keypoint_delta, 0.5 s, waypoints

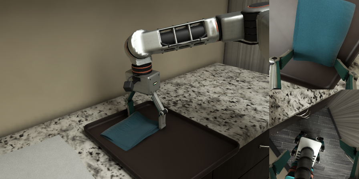R 600 217 680, 0 100 0, 92 0 39, 144. L 15 442 775, 3 100 5, -74 -1 67, 125. Camera 1376, -2 39 92, 100 5 0

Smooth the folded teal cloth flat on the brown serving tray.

R500500500496500498504500502 L500504500495499505503501498
